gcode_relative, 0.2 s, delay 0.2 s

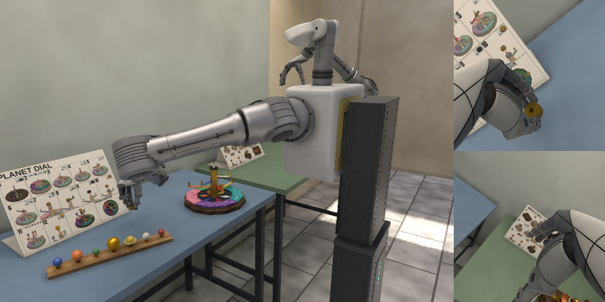R 408 -525 522, 0 0 -100, 100 0 0, 104, tips 9 -10 133, 25 112 135, 7 113 135, -11 113 131. L 678 308 84, 3 0 -100, -100 1 -3, 22, tips 15 -31 134, 26 -69 135, 7 -70 136, -11 -44 65. Base. Camera -329 1010 611, 58 -77 -26, -80 -60 -1

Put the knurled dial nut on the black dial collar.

T2 G91 G1 X-17.6 Y-46.5 Z23.9 A0.0 B0.0 C0.0 S6.8
T2 M100 (ring) 0.0 -0.2 -1.9
